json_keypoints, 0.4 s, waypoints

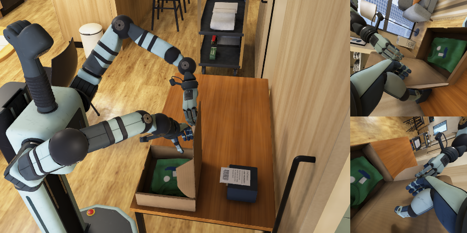R 514 44 1049, 34 -2 -94, 7 100 0, 49, tips 13 9 104, 18 70 105, 4 70 105, -10 71 102. L 530 188 1050, 34 -2 -94, 5 100 0, 49, tips 13 -9 104, 17 -70 105, 4 -71 105, -11 -71 102. Base. Camera 670 -749 1869, -17 74 -65, 98 19 -4
{"right": {"points": [473.5, 46.5, 1161.3, 512.1, 9.2, 1048.6, 516.9, 78.1, 1048.6], "thumb": [12.8, 8.6, 104.1], "index": [17.6, 70.2, 105.2], "middle": [3.8, 70.2, 105.0], "ring": [-10.0, 71.1, 102.5]}, "left": {"points": [489.8, 190.1, 1163.1, 532.3, 222.8, 1050.3, 528.5, 153.6, 1050.1], "thumb": [12.5, -8.6, 104.1], "index": [17.5, -70.4, 105.1], "middle": [3.6, -70.6, 105.0], "ring": [-10.5, -70.7, 101.9]}, "base": [0.0, 0.0, 0.000]}

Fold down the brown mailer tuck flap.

{"right": {"points": [469.7, 45.2, 1165.0, 507.6, 11.2, 1051.8, 513.9, 73.8, 1052.7], "thumb": [12.8, 13.0, 104.1], "index": [17.7, 66.2, 105.2], "middle": [3.8, 66.7, 105.0], "ring": [-11.0, 67.6, 102.5]}, "left": {"points": [484.9, 195.5, 1166.5, 525.2, 227.5, 1052.7, 523.0, 157.8, 1053.6], "thumb": [12.3, -8.3, 104.0], "index": [17.4, -70.4, 104.7], "middle": [3.6, -70.7, 104.9], "ring": [-10.6, -70.8, 101.9]}, "base": [0.0, 0.1, 0.000]}
